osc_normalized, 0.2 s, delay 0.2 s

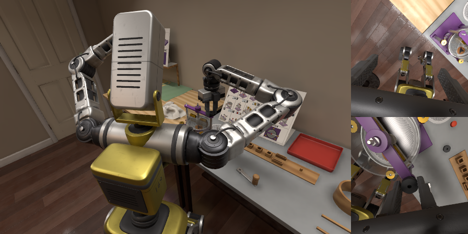R 368 -169 267, 1 0 -100, 65 -76 0, 28. L 376 150 437, 0 0 -100, 0 -100 0, 110. Base. Camera -339 -269 704, 78 31 -54, 31 -95 -10

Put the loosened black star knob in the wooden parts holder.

[-0.001, 0.000, 0.009, 0.000, 0.001, 0.018, 1.00, 0.000, 0.000, 0.000, 0.000, 0.000, 0.000, -1.00, 0.000, 0.000, 0.000]
